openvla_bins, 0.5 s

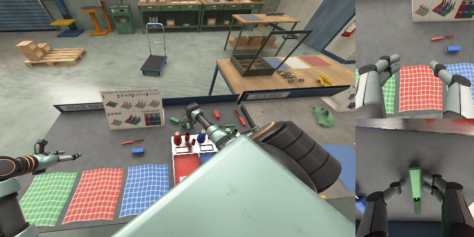R 83 52 940, -3 47 88, -98 15 -12, 33, tips 0 -26 145, 12 24 146, -12 24 147. L -508 172 555, 0 10 99, 100 1 0, 61, tips 0 40 145, 12 -38 146, -12 -39 146. Base. Head -35 52. Camera 793, 0 -62 -79

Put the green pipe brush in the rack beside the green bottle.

128 128 128 128 128 128 35 128 133 128 128 123 128 128 122 128 128 128 128 128 128 128 125 128 128 128 128 128 128 128 128 128 128 128 128 128 128
